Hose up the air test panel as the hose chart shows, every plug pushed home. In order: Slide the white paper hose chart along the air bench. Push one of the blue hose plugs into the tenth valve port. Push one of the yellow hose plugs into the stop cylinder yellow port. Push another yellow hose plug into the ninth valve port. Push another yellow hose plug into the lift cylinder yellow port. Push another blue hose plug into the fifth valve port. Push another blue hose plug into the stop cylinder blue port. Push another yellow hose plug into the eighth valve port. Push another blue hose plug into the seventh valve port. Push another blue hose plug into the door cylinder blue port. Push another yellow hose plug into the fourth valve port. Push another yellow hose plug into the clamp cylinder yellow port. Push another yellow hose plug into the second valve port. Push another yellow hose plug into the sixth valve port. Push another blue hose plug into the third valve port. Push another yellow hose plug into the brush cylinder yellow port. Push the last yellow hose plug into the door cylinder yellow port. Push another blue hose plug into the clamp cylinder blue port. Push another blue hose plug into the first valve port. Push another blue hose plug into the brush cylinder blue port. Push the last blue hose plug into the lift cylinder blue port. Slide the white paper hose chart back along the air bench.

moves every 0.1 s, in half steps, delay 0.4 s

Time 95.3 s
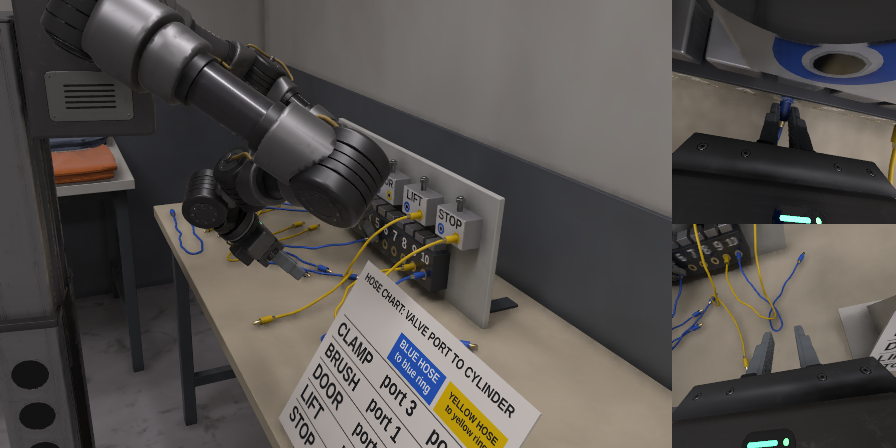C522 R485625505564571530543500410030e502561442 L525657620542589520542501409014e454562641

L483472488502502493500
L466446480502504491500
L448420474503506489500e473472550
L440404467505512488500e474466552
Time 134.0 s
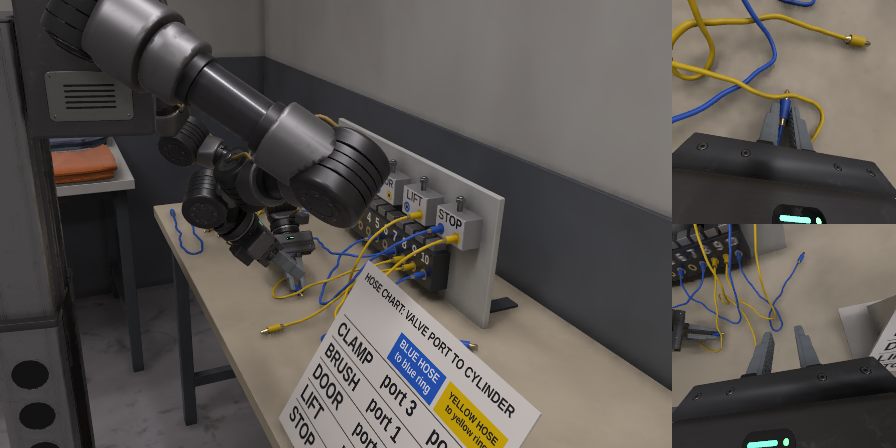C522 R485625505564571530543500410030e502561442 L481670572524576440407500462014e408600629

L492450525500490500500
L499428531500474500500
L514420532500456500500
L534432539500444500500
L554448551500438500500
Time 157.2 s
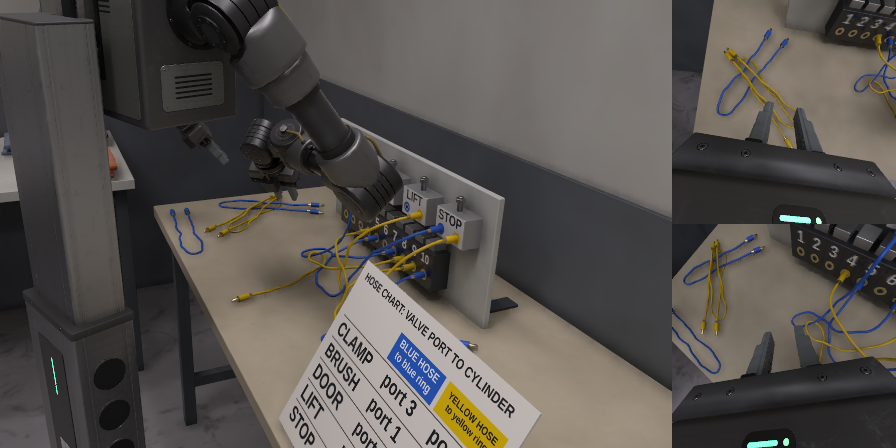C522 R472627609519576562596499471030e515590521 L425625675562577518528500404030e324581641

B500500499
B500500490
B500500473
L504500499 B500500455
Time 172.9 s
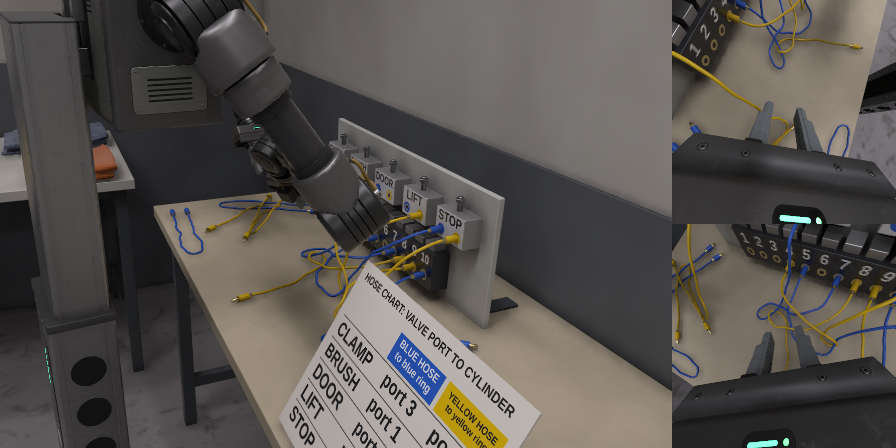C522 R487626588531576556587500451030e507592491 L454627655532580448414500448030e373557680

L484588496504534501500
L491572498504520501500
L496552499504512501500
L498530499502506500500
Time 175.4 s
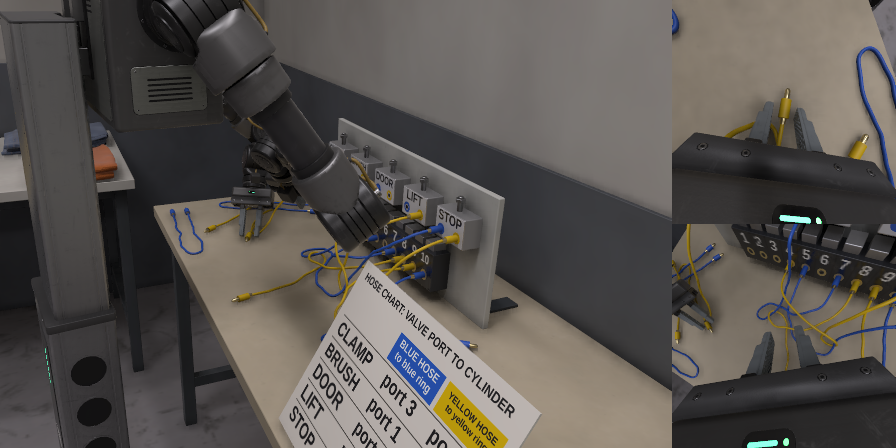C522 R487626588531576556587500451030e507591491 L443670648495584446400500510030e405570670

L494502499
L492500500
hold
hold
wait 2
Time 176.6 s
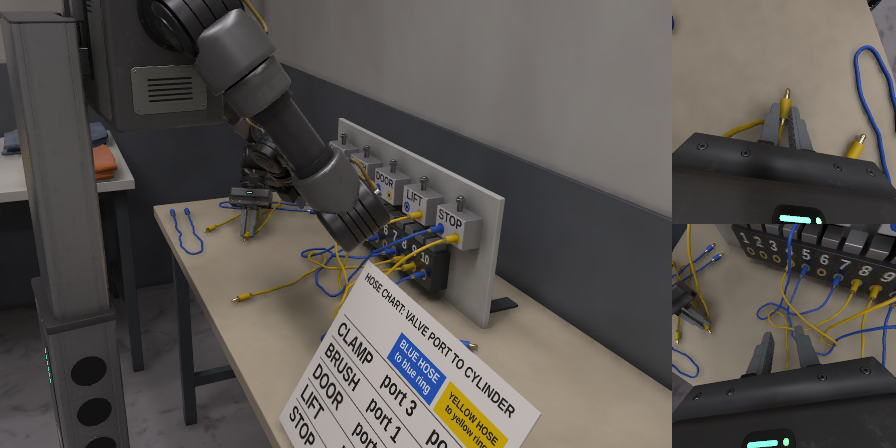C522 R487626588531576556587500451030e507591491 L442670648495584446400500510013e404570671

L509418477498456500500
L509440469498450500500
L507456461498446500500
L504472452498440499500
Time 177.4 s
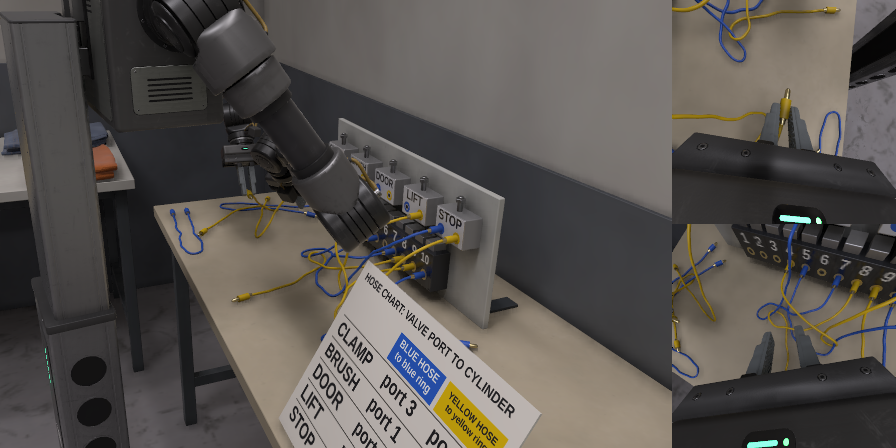C522 R487626588531576556587500451030e507591491 L446637640522584451409500459013e376557680

L565508505500430500500
L584514524500430500500
L598520540500430500500
L609526549500432500500
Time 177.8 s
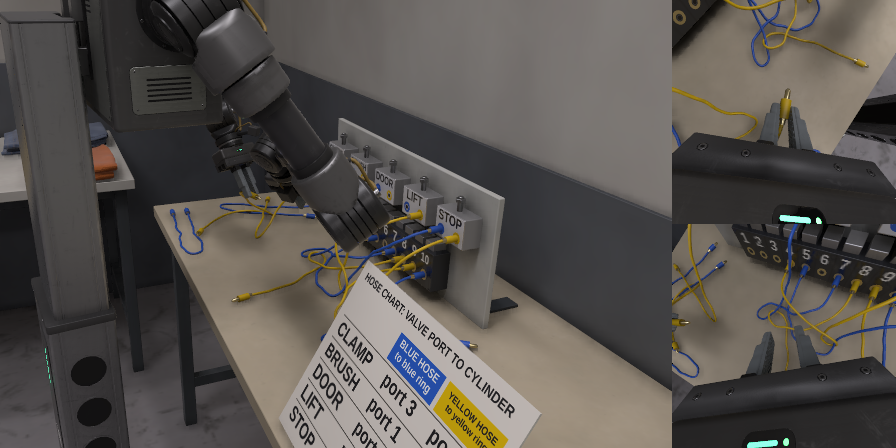C522 R487626588531576556587500451030e507591491 L450636631544584468441500420013e365559678

L614534554502434500500
L612548546502438501500e597562449
L607558533502446501500e597556443
L591558519502458500500e587544445
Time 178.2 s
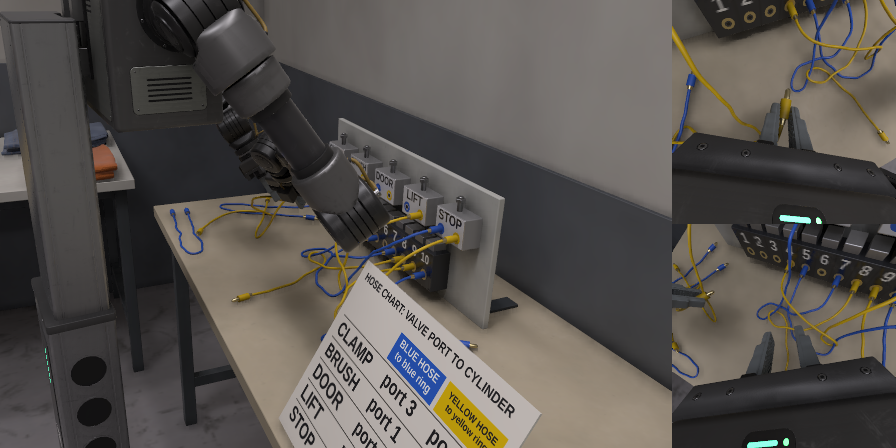C522 R487626588531576556587500451030e507592491 L469639638554584493489499401013e372570672

L574550508502472500500
L554536503502486500500
L539522501502494500500
L520512499
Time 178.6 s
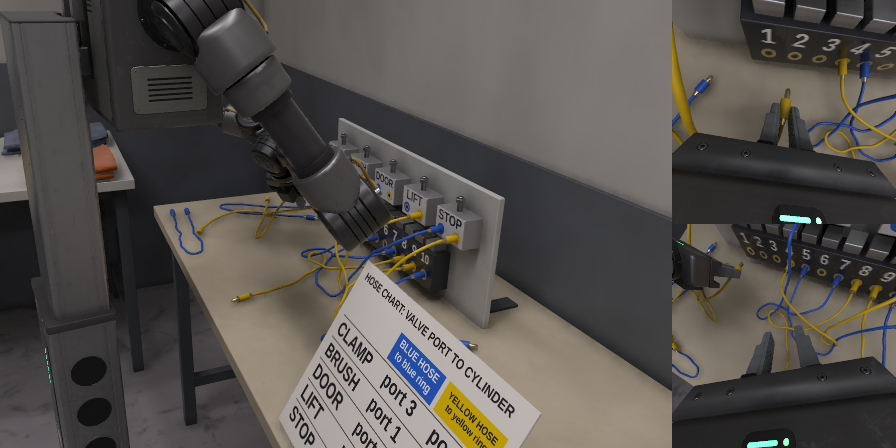C522 R487626588531576556587500451030e508591491 L495651647551584518535499406013e397585659

L508504500
L502500500500500500500
hold
hold
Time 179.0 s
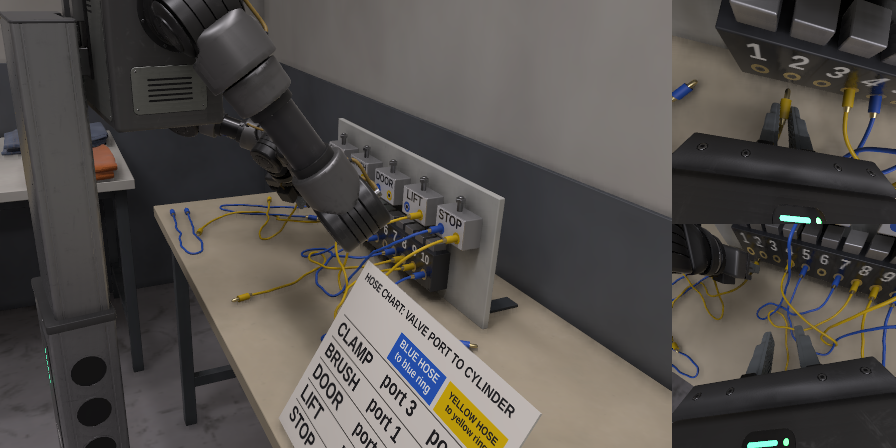C522 R487626588531576556587500451030e507591491 L503657647550584523542500409013e405587654

L502500500
L506502501501500498500
L511504503502500493500
L511504503504500491500
L511502503504500493500
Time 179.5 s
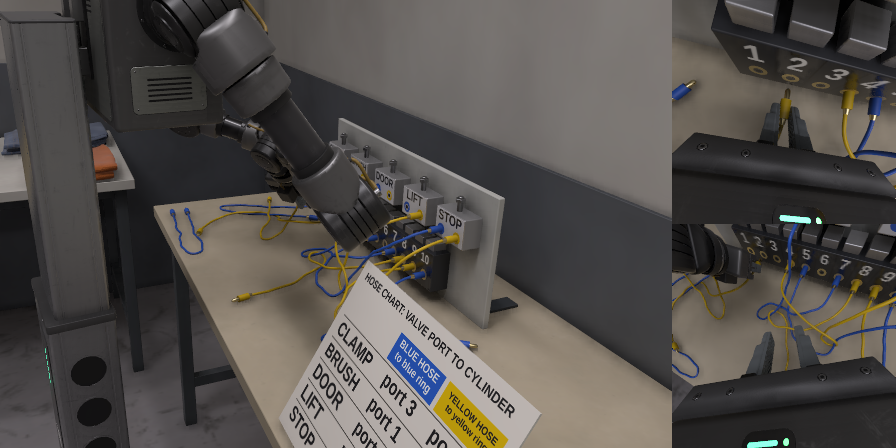C522 R487626588531576556587500451030e507591491 L504657647550584523542500409013e406588653

L509502504
L509502504
L511500503
L512498505
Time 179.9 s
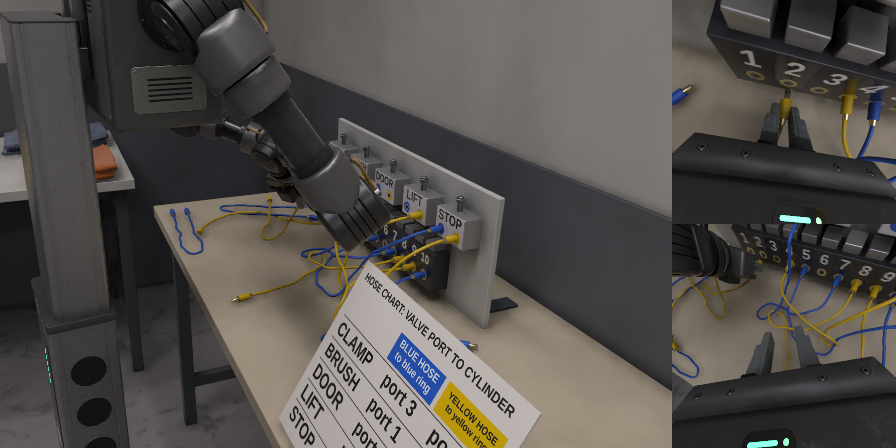C522 R487626588531576556587500451030e507591491 L506658648553581525542500409013e406588653

L512498505
L514500505
L514502505
L516502506
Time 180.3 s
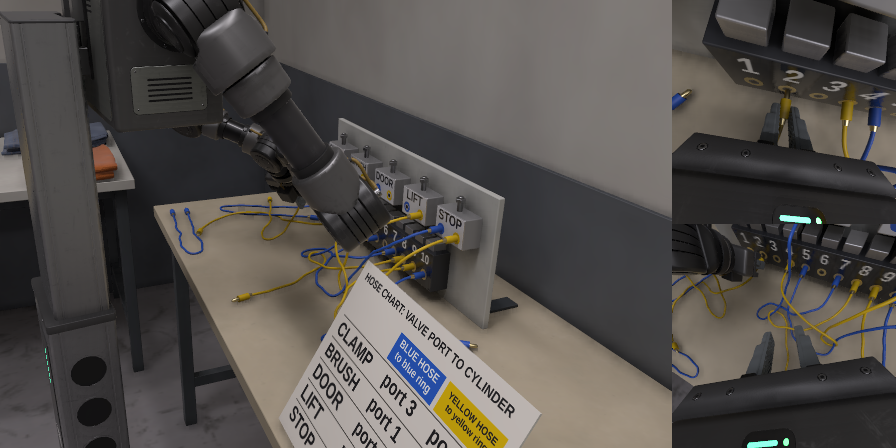C522 R487626588531576556587500451030e507591491 L508658649554580525542500409013e407588653

L514502507
L516502508
L521502509
L523502511
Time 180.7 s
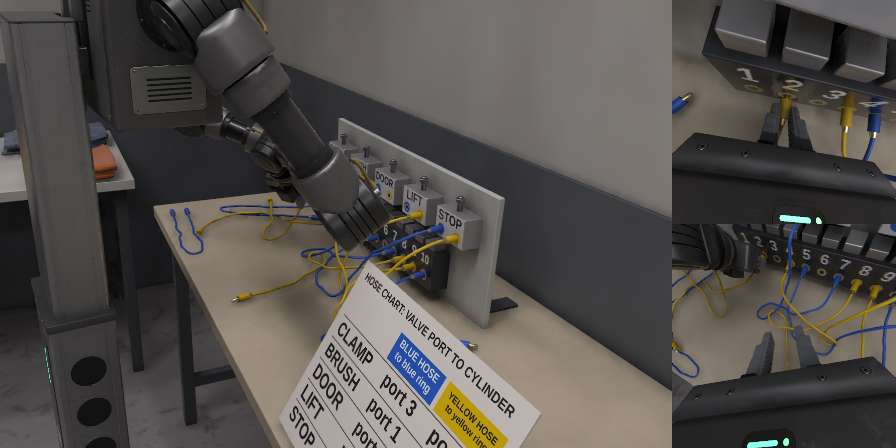C522 R487626588531576556587500451030e507591491 L510658650554580525542500409013e409587652

L521502509
hold
hold
hold
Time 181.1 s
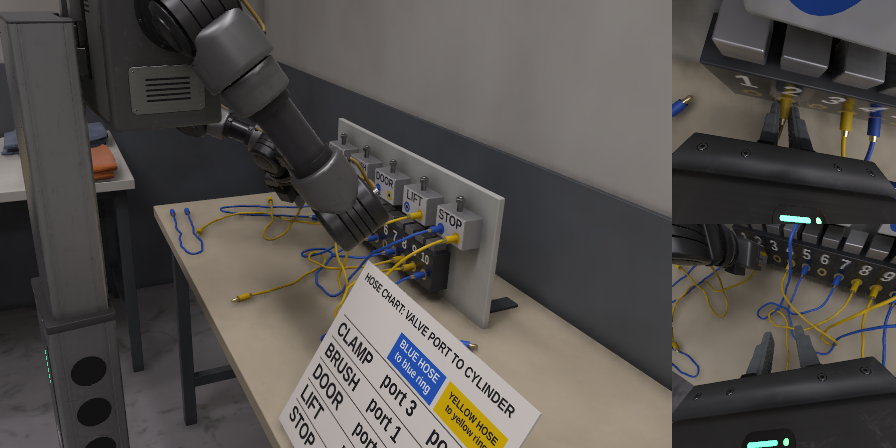C522 R487625588531576556587500451030e507591491 L511658651553581525542500409013e411587652

L511500503
L502500500
L501500498
L501500498
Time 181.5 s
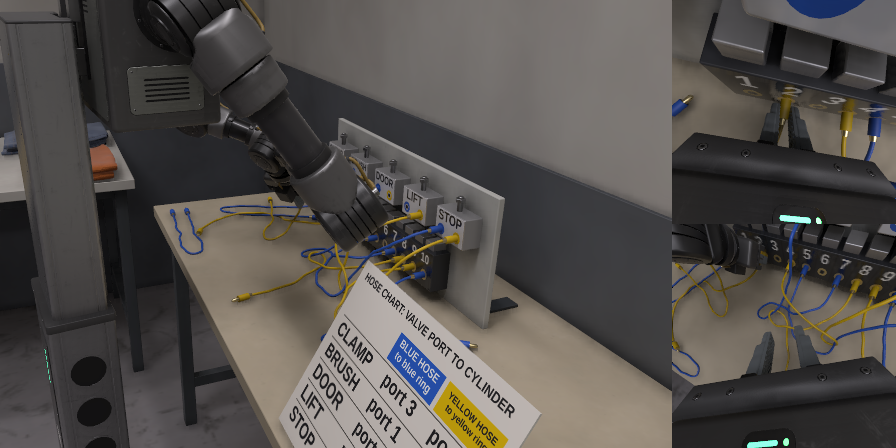C522 R487625587532576557587500451030e507591491 L511658651553581525542501409013e411587651

hold
hold
R515502478 L501500498500500500517
R529502452 L499496496
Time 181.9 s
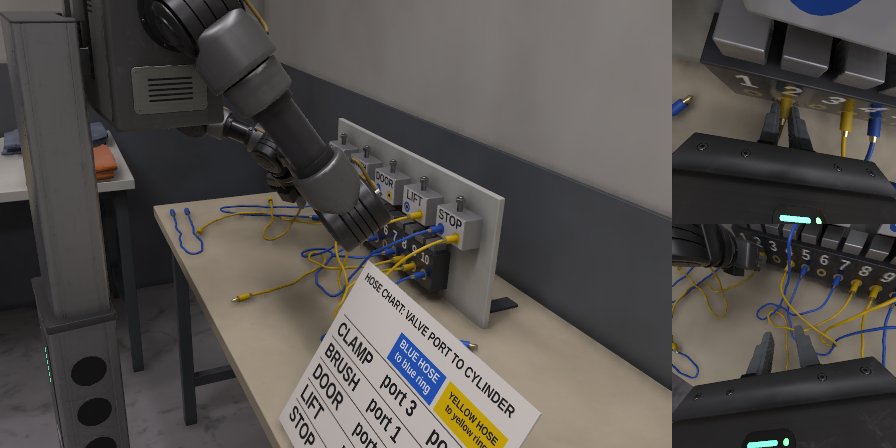C522 R488626588531576556587500451030e508591491 L511658651554581525542500409013e410587652

R538498435501500498500 L485482491500498500500
R538498431503500497500e605400466 L463464484500494498500e464496519
R533500442e599394482 L433452486500484498500
R527502458e563422489 L407448492501474498500
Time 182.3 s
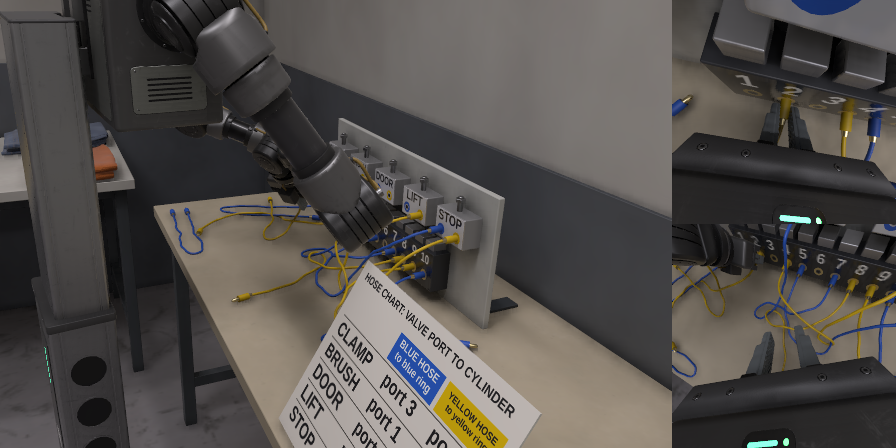C522 R489626585532576556587500451030e508591489 L511658651554581525542500409015e410587652

R519502467500500500500e538446488 L391456510501464498500
R518502465e523464478 L384470533501458498500
R526502454502500500500e512478458 L391484558503452497500
R536500444e502484434 L404494577503448497500
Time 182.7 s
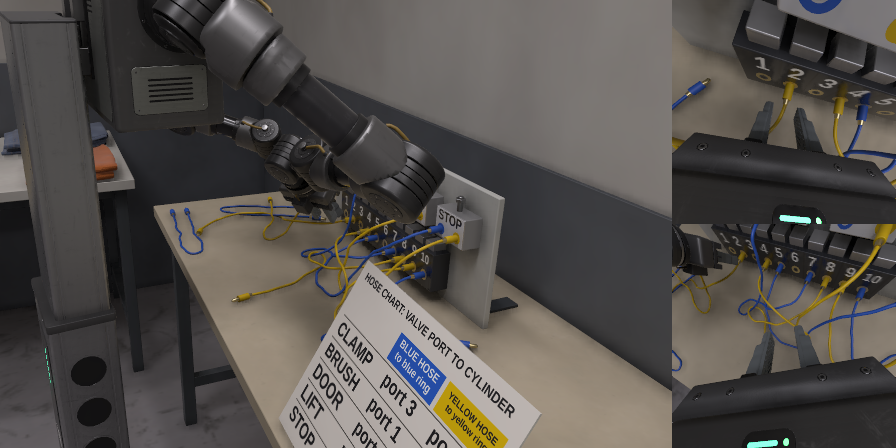C522 R497626571532575558587500451030e526574480 L500649647552580530550500413030e403587655

R547500424503500497500e496478400 L421502598504448499500
R559500405503500497500 L437508612506450499500
R565500395505500497500 L453512619506454499500
R563500398505500497500 L470512621504456499500
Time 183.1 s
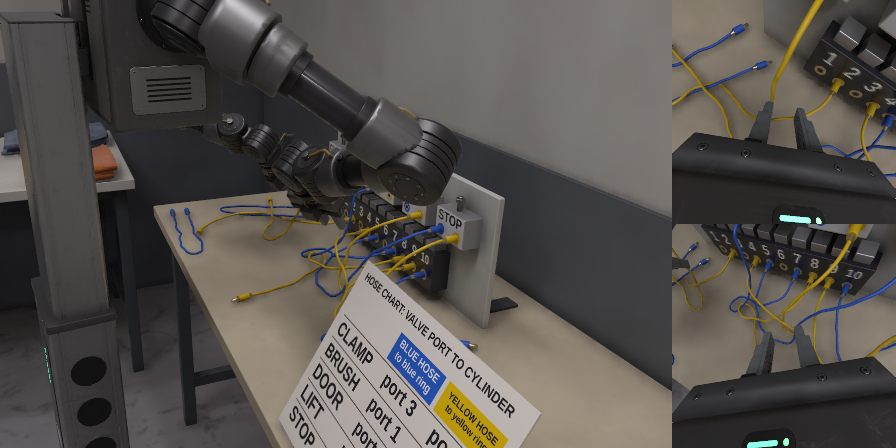C522 R502626562532575558587500451030e532565475 L476644657542578546575499434030e386584661

R555502412e481442408 L480514620504458499500
R544502429502500500500e485448432 L483516624504460499500
R531502451502500500500e486464452 L476520621504460501500
R520500466e488478468 L465522616504460501500
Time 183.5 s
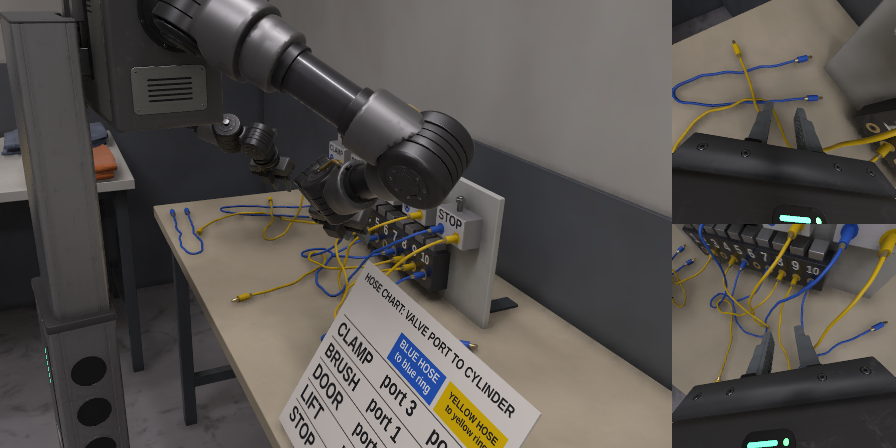C522 R515626542534572560587500451030e530557450 L464645681523576561594500465030e378583662

R508500484e494488483 L461524592504466499500
Re497498497 L462526569504472499500
R500500498 L468524545502478500500
R500500500 L478520528502486500500
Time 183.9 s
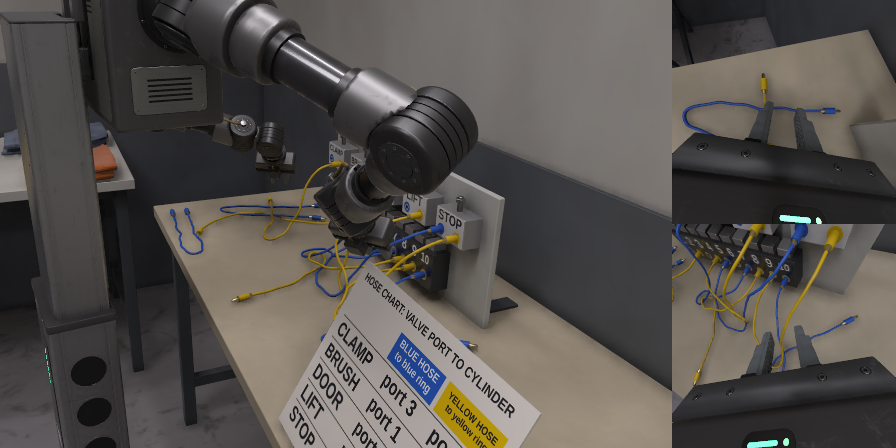C522 R523626528534571562587500451030e526546434 L459649707503575566600500495030e383586659

L489512513500494502500
hold
L500500500500500500500
hold
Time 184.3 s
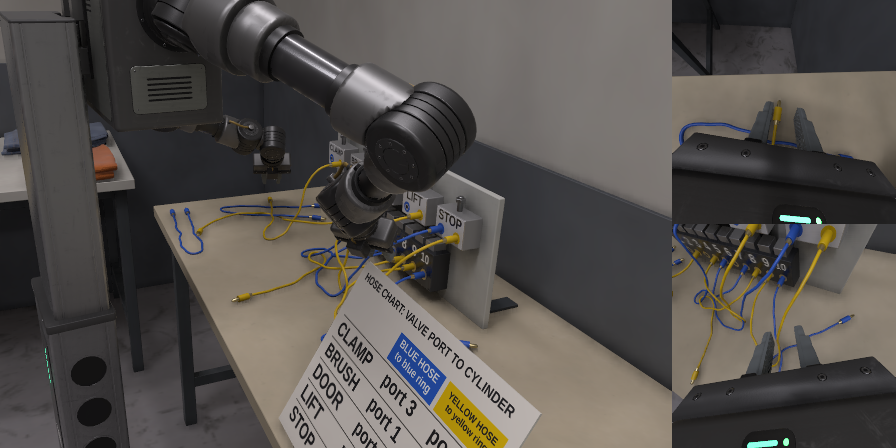C522 R524626526535571561587500451030e525545432 L451655721490573567599500515030e389586658

L500504500
L500526500
L498550500
L500560500
L502554500
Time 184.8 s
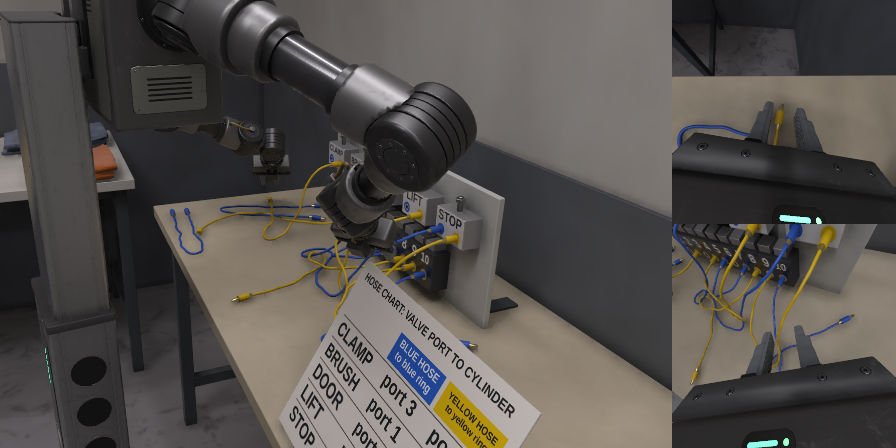C522 R524626526535571561587500451030e525545432 L450656722489573567599500517030e390586658

L500536498
L500518498
L500508498
hold
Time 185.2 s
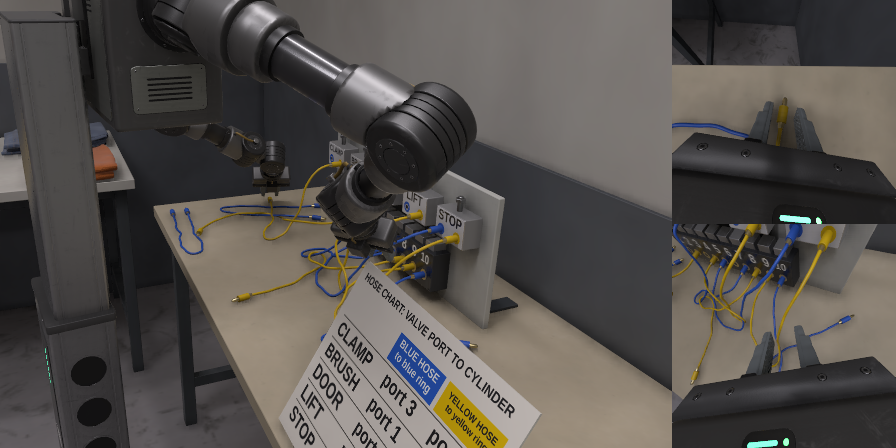C522 R524626527535571561587500451030e525545432 L450668722488573567599500517030e397588655

hold
L500500500500498500470
hold
hold
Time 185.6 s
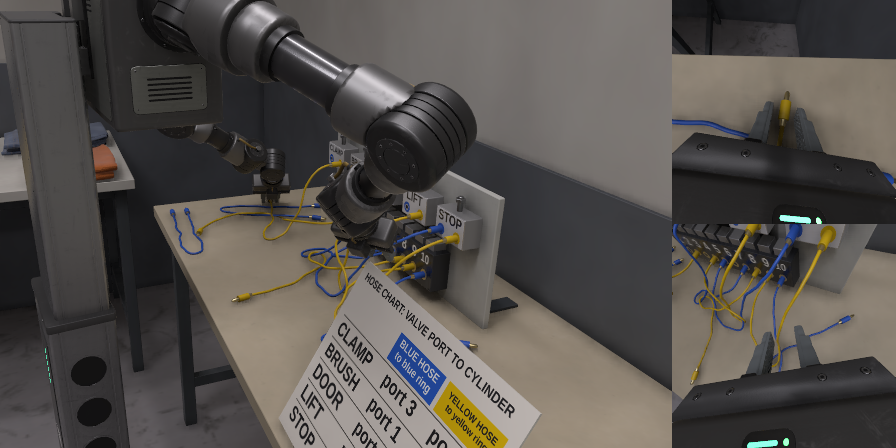C522 R524626526535571561587500451030e525545432 L450670722489573567599500517030e399589654

hold
hold
hold
hold
hold
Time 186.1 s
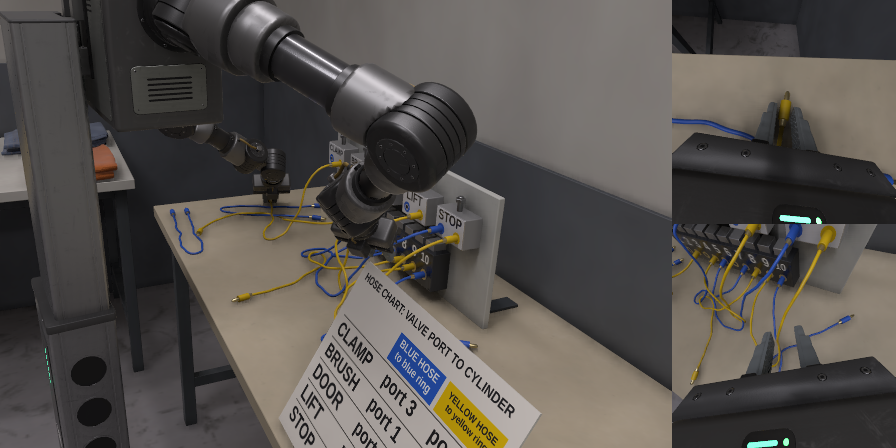C522 R524626526535571561587500451030e525545432 L450670722488573567598500518014e399589653

L500476500
L500448500500502500500e457488525
L501418498500504500500
L504396491500506500500
L506384476500510500500
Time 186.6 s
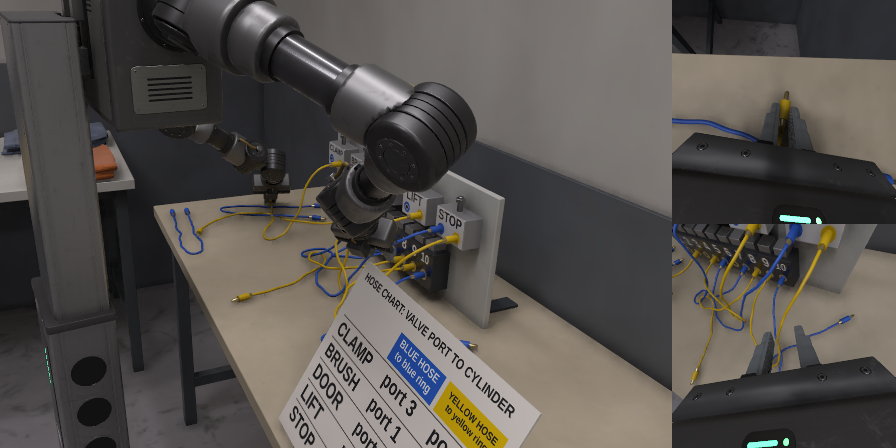C522 R524626526535571561587500451030e525545432 L450670722488573567598500518014e399589653

L508386459500516500500
L508400434500520500500
L505416412500524502500
L501436395500526502500
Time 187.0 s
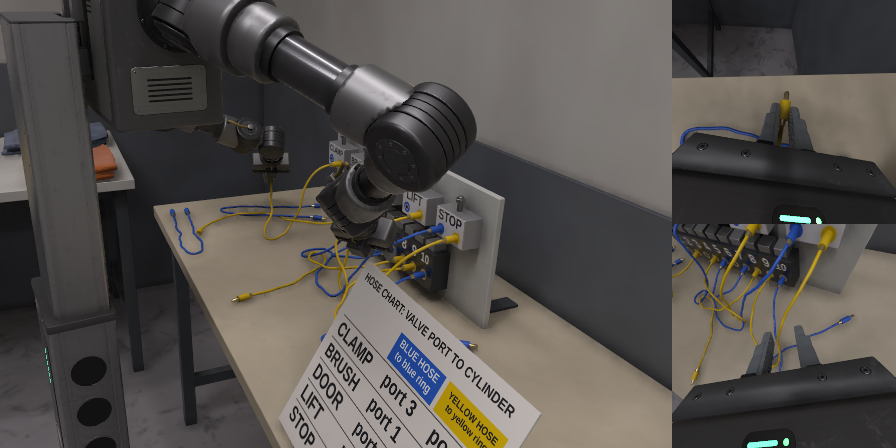C522 R524626527535571561587500451030e525545432 L451651720491573567599500514014e388586659

L496454386500526500500
L492470385500524500500
L494478384500524500500e480484511
L497488379498524500500
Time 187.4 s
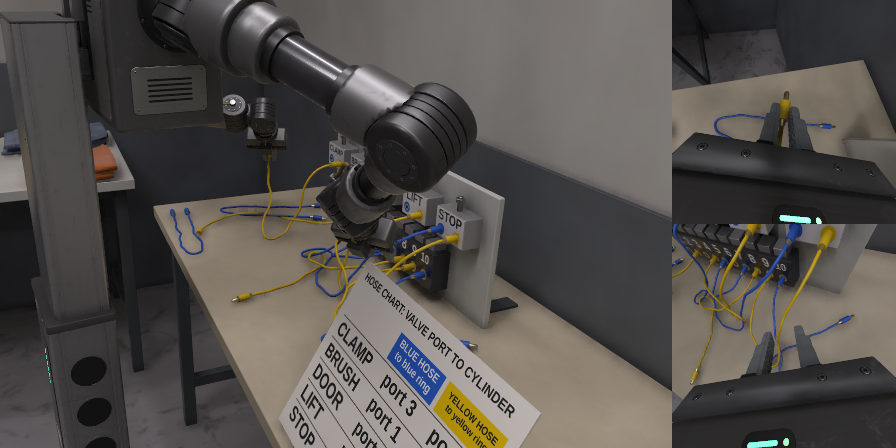C522 R524626527535571561587500451030e525545432 L452630704502573568600500497014e375585660

L502494376499524502500
L507500377499524502500
L511504378498524500500
L523508377498526500500
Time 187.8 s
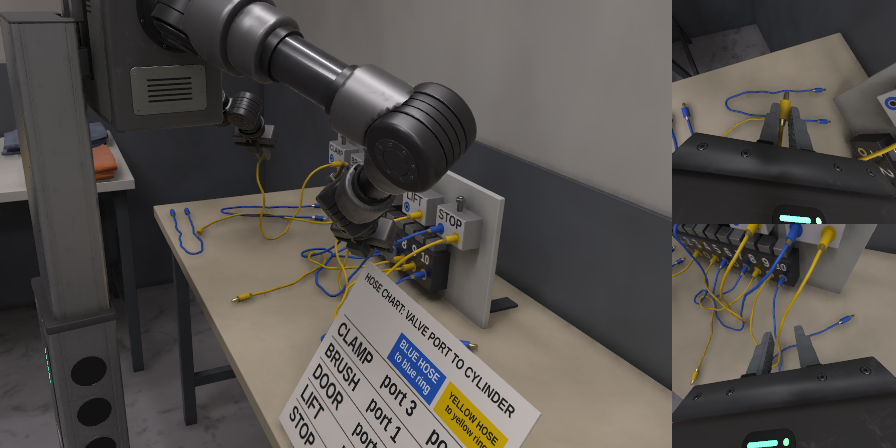C522 R524626527535571561587500451030e525545432 L451623679515573567598500479014e368581662

L536510378500528500500
L549512383500528500500
L562514392498528500500
L575518403498528500500
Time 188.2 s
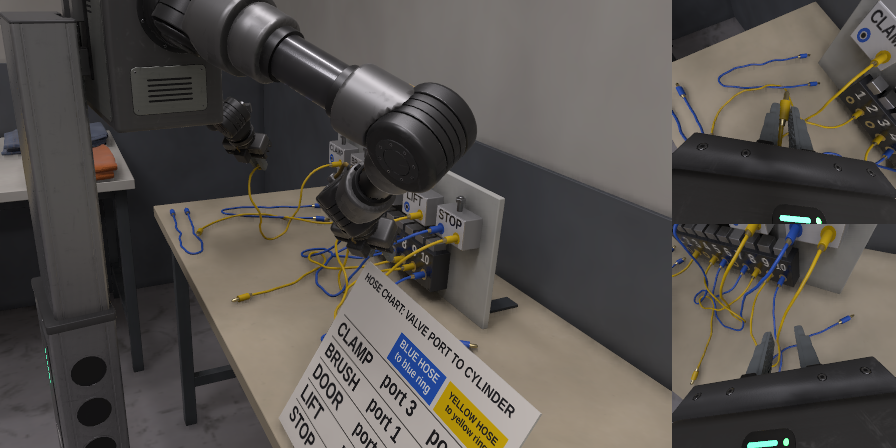C522 R524626527535571561587500451030e525545432 L453623649528573562591500459014e376584661

L585520409498528500500
L593524419498528500500
L600528430500530500500
L605532441498530500500
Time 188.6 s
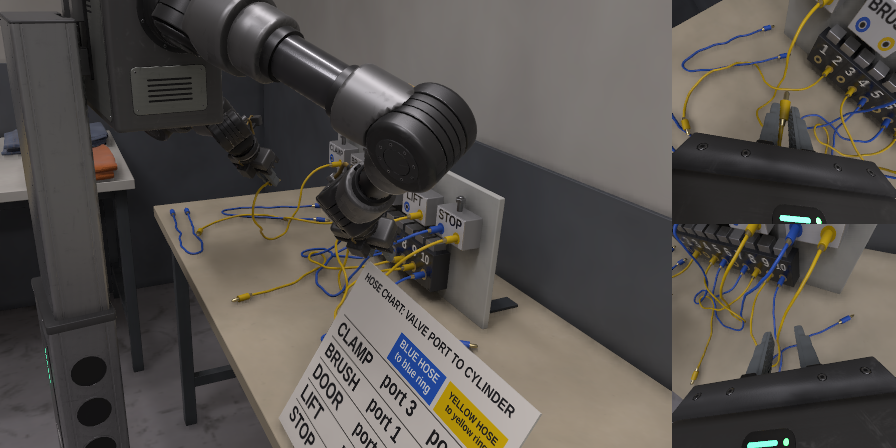C522 R524626526535571561587500451030e525545432 L464626628539573556582500443014e389590654

L607538449498528500500
L599548459498526500500
L590554472498526500500
L581560486496522501500
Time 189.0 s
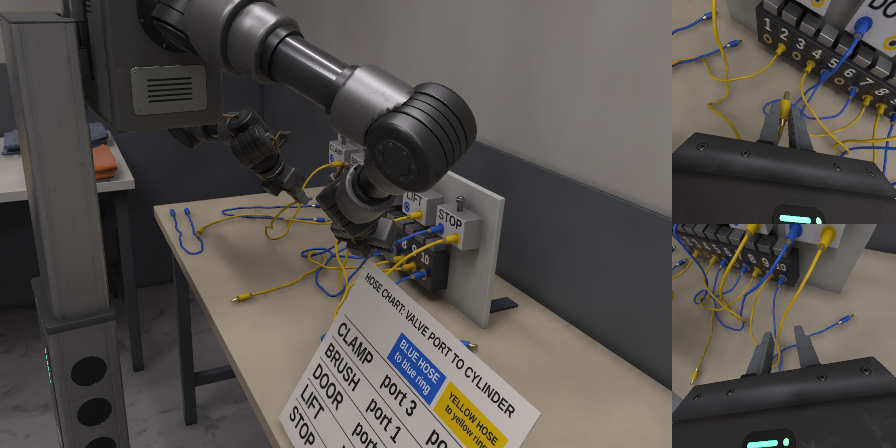C522 R524626526535571561587500451030e525545432 L485632611550573547568501426014e410592645

L572562501496518501500
L563560511498516500500
L555550515498514500500
L543536516
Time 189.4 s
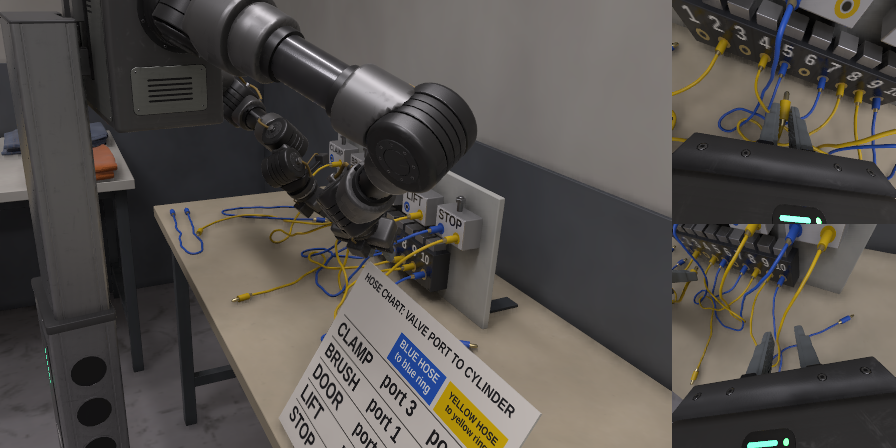C522 R524626526535571561587500451030e525545432 L506642603559572537552501415014e437578644

L531522515498504500500
L516510506
L505502503
hold
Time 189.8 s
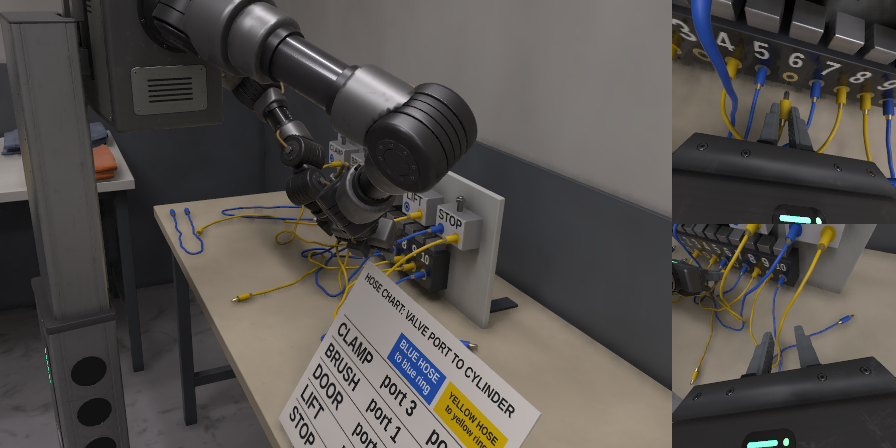C522 R524626526535571561587500451030e525545432 L520655606562573530543501410014e452566639

hold
hold
hold
L502500500
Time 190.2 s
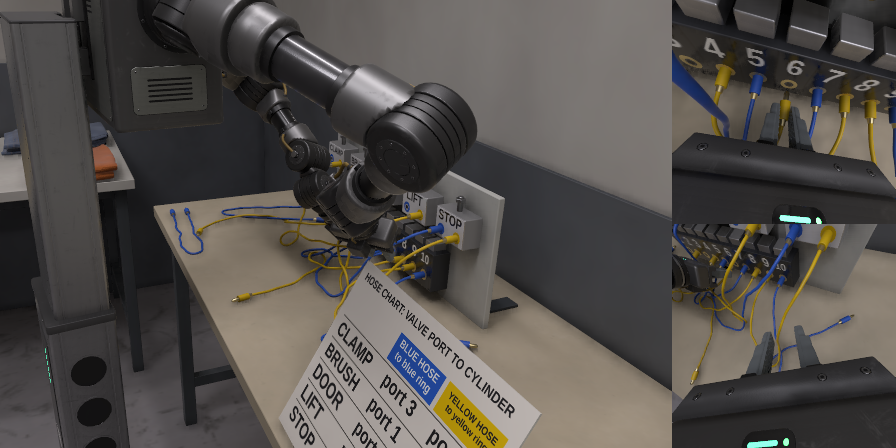C522 R524626526535571561587500451030e525545432 L523657607562573528542500409014e453566637

L504502499
L508506500
L509506502
L511502503
L511500503
L511500503e509494494
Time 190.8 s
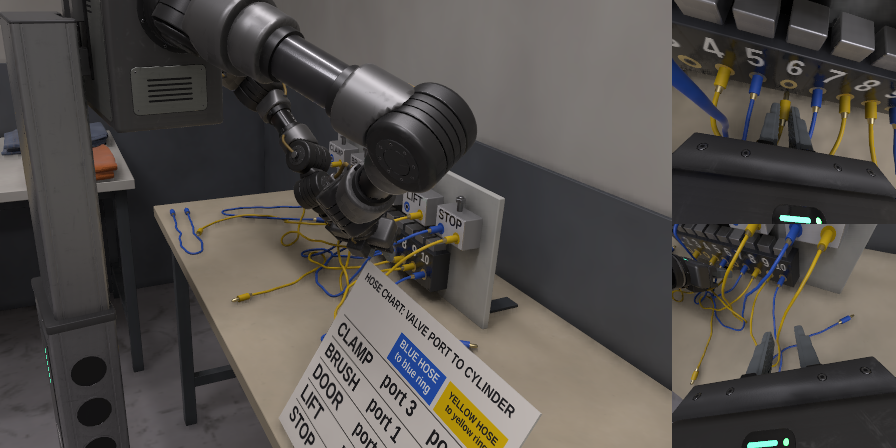C522 R524626526535571561587500451030e525545432 L524657607562573528542500409014e453566637

L509500504
L512500505
L512500505
L516500506
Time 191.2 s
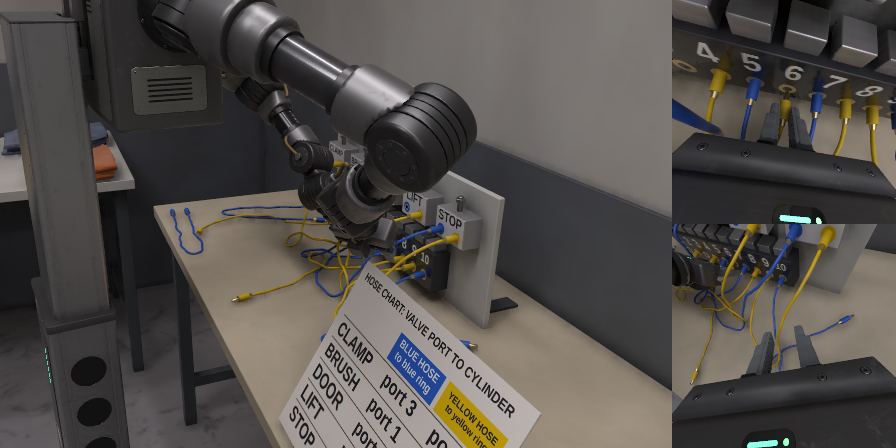C522 R524626526535571561587500451030e525545432 L526658608562573528542500409014e454567636

L518502508
L520504505
L517504504
L518502506
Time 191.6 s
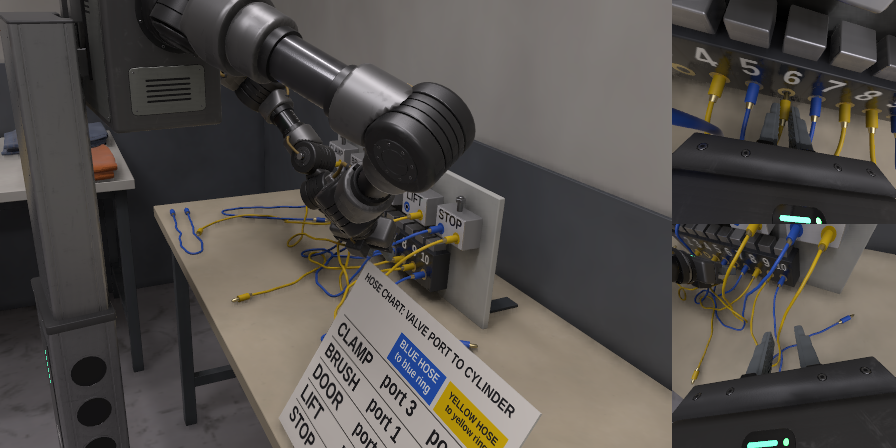C522 R523626526535571561587500451030e525545432 L527657608562573529542500409014e455566635

L520504507
L525504508
hold
L518502506
